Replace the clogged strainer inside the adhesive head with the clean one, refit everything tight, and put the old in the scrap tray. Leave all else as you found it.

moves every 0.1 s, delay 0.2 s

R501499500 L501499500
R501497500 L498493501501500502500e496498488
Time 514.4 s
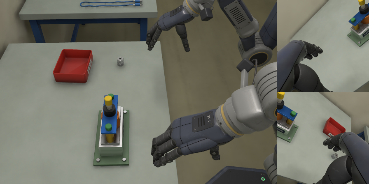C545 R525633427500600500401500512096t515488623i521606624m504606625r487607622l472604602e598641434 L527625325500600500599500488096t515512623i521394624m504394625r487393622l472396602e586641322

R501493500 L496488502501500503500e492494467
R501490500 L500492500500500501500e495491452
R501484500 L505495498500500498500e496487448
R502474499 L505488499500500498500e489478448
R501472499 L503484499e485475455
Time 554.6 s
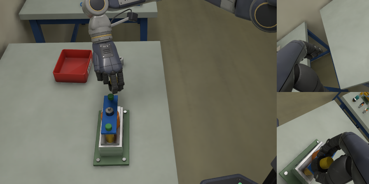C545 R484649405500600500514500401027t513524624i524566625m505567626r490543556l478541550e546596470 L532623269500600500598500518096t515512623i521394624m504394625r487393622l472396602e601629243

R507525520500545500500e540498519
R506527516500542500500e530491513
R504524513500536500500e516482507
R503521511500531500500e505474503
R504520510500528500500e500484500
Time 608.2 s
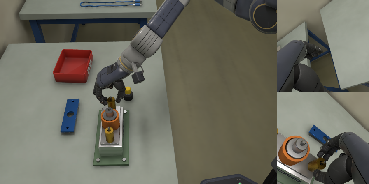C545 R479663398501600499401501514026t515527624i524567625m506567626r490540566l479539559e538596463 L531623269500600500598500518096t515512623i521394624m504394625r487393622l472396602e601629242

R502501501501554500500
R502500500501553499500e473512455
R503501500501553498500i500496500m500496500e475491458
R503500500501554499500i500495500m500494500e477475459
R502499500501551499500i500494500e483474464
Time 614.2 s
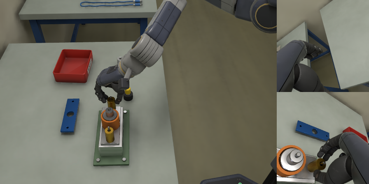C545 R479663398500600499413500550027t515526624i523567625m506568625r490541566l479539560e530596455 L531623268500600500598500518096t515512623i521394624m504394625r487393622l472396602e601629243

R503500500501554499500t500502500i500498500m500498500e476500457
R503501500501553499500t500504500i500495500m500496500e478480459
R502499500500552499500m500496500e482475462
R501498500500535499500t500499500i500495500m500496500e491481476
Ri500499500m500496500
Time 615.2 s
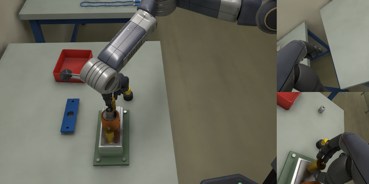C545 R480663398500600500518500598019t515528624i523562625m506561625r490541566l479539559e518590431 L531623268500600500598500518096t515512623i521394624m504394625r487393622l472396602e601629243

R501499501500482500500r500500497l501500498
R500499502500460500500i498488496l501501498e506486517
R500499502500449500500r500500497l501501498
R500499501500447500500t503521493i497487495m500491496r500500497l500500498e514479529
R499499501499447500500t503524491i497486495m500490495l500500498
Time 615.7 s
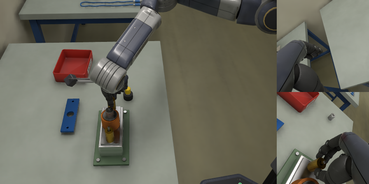C545 R479663398500600500477500597017t515530624i524562625m505561625r490541561l479540555e520585438 L531623268500600500598500518096t515512623i521394624m504394625r487393622l472396602e601629243

R499500500499447500500t503527490i497485494m500489495r500501497l500500498e523483536
R500499500500447500500l500501498e526481534
R500499500500448500500t504527490
R500500499499453500500r500501499l500501499
R501500499499459500500e525500526
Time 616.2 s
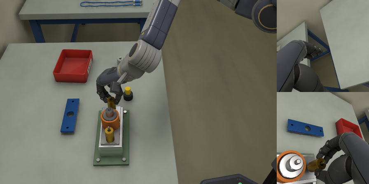C545 R479663398501600501405500530016t514530624i524561625m506560624r490541557l479541552e533575457 L531623268500600500598500518096t515512623i521394624m504394625r487393622l472396602e601629243

R501500499499463500500e520500519
R501500498499469500500m500491496r499501499e513499511
R502500498499474500500e507499505
R502500498500476500500e506505506
R502500499500476500500
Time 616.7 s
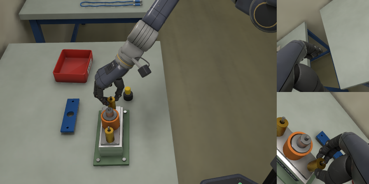C545 R479663398500600500406501465016t514530624i524561625m506560624r490542556l478541551e542574465 L531623269500600500598500518096t515512623i521394624m504394625r487393622l472396602e601629243

R501500498500475500500e506527510
R501500498500474500500e510547514
R502500498499473500500e509555509
R502500498499472500500e503552500
R502499498500466499500e494551489
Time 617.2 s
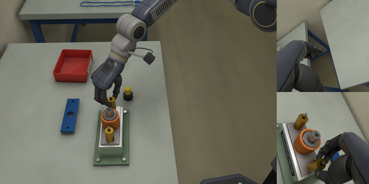C545 R479663398500600500436500423016t514530624i524561625m506560624r490543556l478541551e547591471 L531623269500600500598500518096t515512623i521394624m504394625r487393622l472396602e601629243

R502499498501457499500
R503500498500450500500
R503500498500447500500
R503500499500446499500e459494459
R503500499501446499500t506527489l500500499e459485454
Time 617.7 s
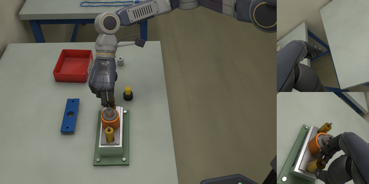C545 R479663398499600500509500400016t514530624i524561625m506559624r490543556l478541551e537607460 L531623269500600500598500518096t515512623i521394624m504394625r487393622l472396602e601629243

R503499499501457499500t503516495i499491497m500495498
R503499500501480499500t500501500i500499500m500499500l500500501
R503499500501506500500t498499500i500501500m500502500l500500501e502499504
R503500501501530500500t498498500i499503500m500504500
R502500501501545500500t499498499i500504500m500505500e528507536
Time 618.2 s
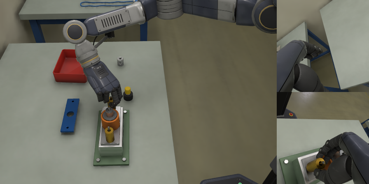C545 R479663397500600499568499427018t515528624i524562625m506559624r490543556l478542551e527603448 L531624268500600500598500518096t515512623i521394624m504394625r487393622l472396602e601629243

R501500501501551500500
R501500501500551500500t501499500i500502500e535503534
R500500500500550500500m499503500
R499500500500546500500t501500500m500502500r500499502l501500501e523482522
R500499500500539501500t501501500i500501500m500502501r501497503l501498505
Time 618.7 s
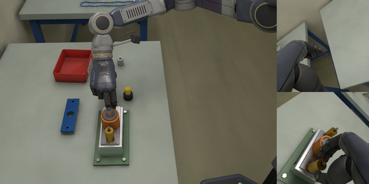C545 R479663398501600500488500401025t513525624i524566625m506564624r489543556l478542552e544604467 L532623269500600500598500518096t515512623i521394624m504394625r487393622l472396602e601629243

R501499501500534501500m501502501r500498506l501499504e506470508
R501500501500532500500r500499504l500499502
R501500501500530500500r500499503l500500502e497479500
R502500500500529500500r500500502e499502499 Le499500500
R502499500500529500500t501501500r500500502e501525499
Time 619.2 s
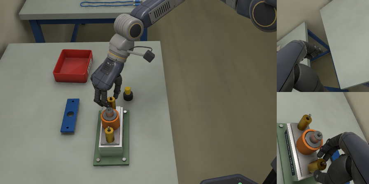C545 R479663398501600500430501428026t514525624i524567625m506567625r490540561l478540556e548591472 L531623268500600500598500518096t515512623i521394624m504394625r487393622l472396602e601629243

R500499500500535500500r500500502l501500502e499545494
R500499501500543501500r500500502
R500499501501548501500r500500502
R500499501501551500500l500500501
R500500501501552500500t500504500i500496500m500495500r500500501l500499501e465516462
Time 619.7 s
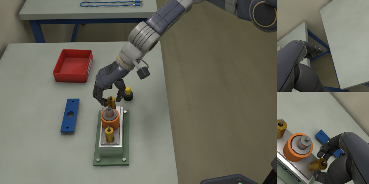C545 R479663398500600499400500494026t515526624i524567625m507567625r490540564l479540558e544606467 L531623269500600500598500518096t515512623i521394624m504394625r487393622l472396602e601629243

R501500501501551500500
R502500500501539500500t500501500i500496500m500495500
Rt501498500i500495500m500495500
R501500501501503499500t501500500i500499500m500499500
Rt501512498i499496499m499495498r500501499l501500499
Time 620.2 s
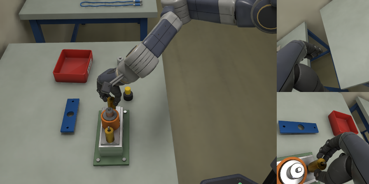C545 R479663398499600499429500570021t514527624i524563625m507563626r490540566l478539559e532614451 L531624268500600500598500518096t515512623i521394624m504394625r487393622l472396602e601629243

R502500500t502523493i498493497m499491495r500500497l501500497
Ri498492497
Ri499490497m500490496r500500497
R501500501500487500500t501519494i499490497m500489496r500500497l501500497e506494511
R500500501500464500500e519487530
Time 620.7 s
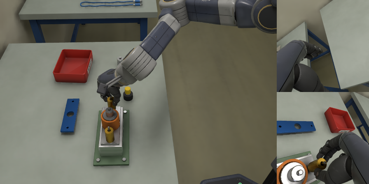C545 R479663398500600500429500570017t515530624i523562625m506562625r490540563l479539557e532614450 L531624268500600500598500518096t515512623i521394624m504394625r487393622l472396602e601629243

R500500501499448500500r500500497
R501500500499444499500t501521493r500501497l500500498e536484540
R501500500500448500500t501524491i498489496m499489495
R501500499499456500500t501527490i498488496m499487494r500501498l500501498e521478521
R501500499499461500500r500501498e512473514
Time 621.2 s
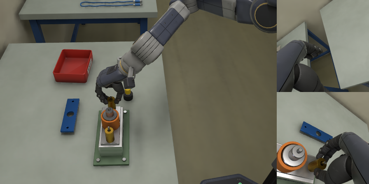C545 R479663398501600501400501499017t516530624i524561625m507561625r490540559l479539554e546605468 L532623269500600500598500518096t515512623i521394624m504394625r487393622l472396602e601629243

R501501500499464500500t501527490i497487496
R501500500499467500500r499501499l500501499
R501500500499468500500
R500500500499467500500
R500500500499464500500i498487495r500502499l500501499e495530491
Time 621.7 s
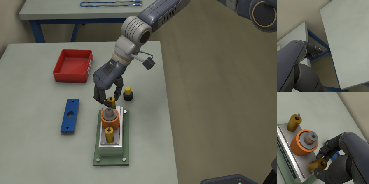C545 R479663398500600501425501434016t515530624i523561625m506561625r490541557l479541552e550598472 L531623268500600500598500518096t515512623i521394624m504394625r487393622l472396602e601629243

R501500499500461500500e490542482
R502500499500463500500e485535478
R502500499499478500500
hold
hold
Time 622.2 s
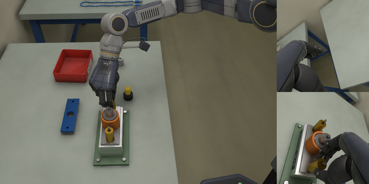C545 R479663398500600500481500402016t515530624i524561625m506561625r490543556l478542551e546613465 L531623269500600500598500518096t515512623i521394624m504394625r487393622l472396602e601629243

hold
R501500500
hold
R501499501
R501497500
